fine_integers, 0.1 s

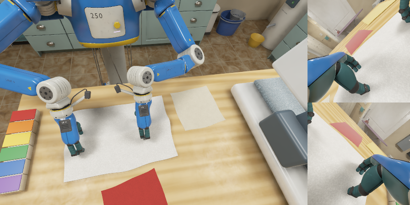R 581 -171 919, 3 1 -100, 100 -1 3, 53, tips 15 9 125, 21 78 126, 4 77 125. L 577 68 918, 2 0 -100, -100 1 -2, 53, tips 15 -10 125, 21 -79 126, 4 -78 125. Base. Camera 818 16 1532, -49 18 -85, 24 97 7
58098,-17121,91921,22219,21999,358,5306,1467,946,12486,2091,7790,12567,425,7713,12544,57659,6802,91826,-21954,22197,-228,5312,1497,-1032,12479,2104,-7909,12564,426,-7780,12531,0,0,0

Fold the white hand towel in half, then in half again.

58243,-17171,91679,22206,21981,362,4790,1467,846,12486,2091,7190,12567,424,7213,12544,57803,6842,91540,-21944,22186,-230,3500,1503,-1367,12460,2104,-7409,12564,426,-7280,12531,3,-4,0
